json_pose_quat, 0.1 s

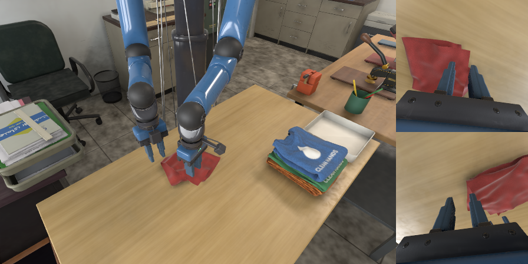R 497 -119 81, 11 8 -99, -53 85 1, 30. L 543 6 63, -3 3 -100, 81 -59 -4, 28. Base. Camera 1023 4 650, -75 3 -66, 3 100 0
{"right": {"position": [0.497, -0.119, 0.081], "rotation": [0.065, -0.276, 0.959, 0.025], "gripper": 0.030}, "left": {"position": [0.543, 0.006, 0.063], "rotation": [0.017, -0.892, -0.453, 0.006], "gripper": 0.028}, "base": [0.000, 0.000, 0.000]}

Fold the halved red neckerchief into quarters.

{"right": {"gripper": 0.029}, "left": {"position": [0.544, 0.007, 0.059], "rotation": [0.014, -0.890, -0.457, 0.005]}}
